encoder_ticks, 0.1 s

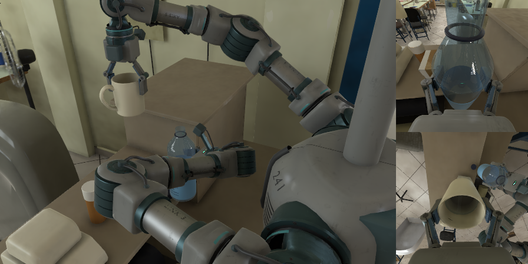R joints 123 13 -99 56 -63 106 -59, 554 -96 564, 0 -1 -100, -98 -22 0, 78. L joints 91 -7 -103 113 21 -109 111, 439 -139 353, 94 -7 -34, -8 -100 -1, 76. Torso joints 455. Base. Camera 0 489 901, 43 -74 -51, -87 -50 -1
3445,2198,918,2684,1329,3258,1379,78,3081,1969,871,3333,2290,807,3314,76,455,0,0,2048

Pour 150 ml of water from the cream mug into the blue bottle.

3455,2230,924,2758,1342,3247,1437,68,3085,2040,861,3419,2272,808,3315,66,455,0,0,2048
